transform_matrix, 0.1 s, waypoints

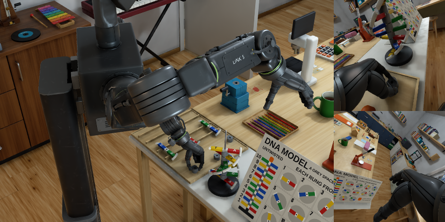R 461 -274 607, 0 0 -100, 100 0 0, 81, tips 13 -10 103, 18 89 104, 3 89 105, -11 90 102, -24 88 86. L 333 160 25, -8 -31 -95, -97 23 1, 12, tips 13 -21 105, 13 -54 105, 5 -37 61, -8 -34 55, -18 -33 49. Base. Camera 28 -1148 1266, 12 80 -58, 98 -18 -4
right matrix: -0.001 1.000 -0.002 0.461 1.000 0.001 0.001 -0.274 0.001 -0.002 -1.000 0.607; gripper: 0.081; thumb: 0.013 -0.010 0.103; index: 0.018 0.089 0.104; middle: 0.003 0.089 0.105; ring: -0.011 0.090 0.102; little: -0.024 0.088 0.086
left matrix: -0.220 -0.972 -0.082 0.333 -0.920 0.234 -0.315 0.160 0.325 0.006 -0.946 0.025; gripper: 0.012; thumb: 0.013 -0.021 0.105; index: 0.013 -0.054 0.105; middle: 0.005 -0.037 0.061; ring: -0.008 -0.034 0.055; little: -0.018 -0.033 0.049
base: 0.000 0.000 0.000

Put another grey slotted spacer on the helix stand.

right matrix: -0.001 1.000 -0.001 0.461 1.000 0.001 0.001 -0.274 0.001 -0.001 -1.000 0.608
left matrix: -0.220 -0.972 -0.082 0.334 -0.920 0.234 -0.315 0.159 0.325 0.006 -0.946 0.045; gripper: 0.000; thumb: 0.014 -0.034 0.101; index: 0.015 -0.042 0.101; middle: 0.005 -0.037 0.060; ring: -0.008 -0.034 0.054; little: -0.018 -0.033 0.048
